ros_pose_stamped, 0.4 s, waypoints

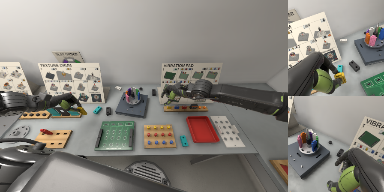R 480 -7 164, -17 38 -91, 91 42 0, 28, tips 15 17 124, 15 77 125, 6 43 74, -10 40 66, -21 39 59. L 295 434 176, 8 -36 -93, -96 -27 2, 0, tips 15 -35 124, 16 -55 125, 7 -45 63, -10 -43 55, -22 -42 51. Base. Camera 98 21 609, 64 16 -75, 25 -97 0
right_pose: {position: {x: 0.4797, y: -0.0065, z: 0.1640}, orientation: {x: -0.526, y: -0.823, z: -0.117, w: 0.181}}
right_gripper: {position: 0.0279}
right_thumb: {thumb_x: 0.0153, thumb_y: 0.0170, thumb_z: 0.1241}
right_index: {index_x: 0.0148, index_y: 0.0766, index_z: 0.1255}
right_middle: {middle_x: 0.0060, middle_y: 0.0433, middle_z: 0.0740}
right_ring: {ring_x: -0.0100, ring_y: 0.0400, ring_z: 0.0659}
right_little: {little_x: -0.0209, little_y: 0.0387, little_z: 0.0594}
left_pose: {position: {x: 0.2950, y: 0.4335, z: 0.1758}, orientation: {x: 0.783, y: -0.593, z: 0.144, w: 0.122}}
left_gripper: {position: 0.0000}
left_thumb: {thumb_x: 0.0153, thumb_y: -0.0349, thumb_z: 0.1237}
left_index: {index_x: 0.0163, index_y: -0.0545, index_z: 0.1251}
left_middle: {middle_x: 0.0068, middle_y: -0.0452, middle_z: 0.0628}
left_ring: {ring_x: -0.0098, ring_y: -0.0430, ring_z: 0.0555}
left_little: {little_x: -0.0220, little_y: -0.0422, little_z: 0.0505}
base: {forward: 0.0000, left: 0.0000, turn_left: 0.000}

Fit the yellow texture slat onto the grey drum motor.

right_pose: {position: {x: 0.4794, y: -0.0064, z: 0.1641}, orientation: {x: -0.526, y: -0.823, z: -0.117, w: 0.180}}
right_thumb: {thumb_x: 0.0152, thumb_y: 0.0171, thumb_z: 0.1241}
right_index: {index_x: 0.0150, index_y: 0.0763, index_z: 0.1247}
right_middle: {middle_x: 0.0059, middle_y: 0.0434, middle_z: 0.0738}
right_ring: {ring_x: -0.0101, ring_y: 0.0400, ring_z: 0.0661}
right_little: {little_x: -0.0207, little_y: 0.0388, little_z: 0.0594}
left_pose: {position: {x: 0.3831, y: 0.3089, z: 0.1722}, orientation: {x: 0.843, y: -0.505, z: 0.156, w: 0.105}}
left_thumb: {thumb_x: 0.0197, thumb_y: -0.0618, thumb_z: 0.1125}
left_index: {index_x: 0.0214, index_y: -0.0297, index_z: 0.1124}
left_middle: {middle_x: 0.0068, middle_y: -0.0452, middle_z: 0.0627}
left_ring: {ring_x: -0.0100, ring_y: -0.0424, ring_z: 0.0561}
left_little: {little_x: -0.0217, little_y: -0.0422, little_z: 0.0505}
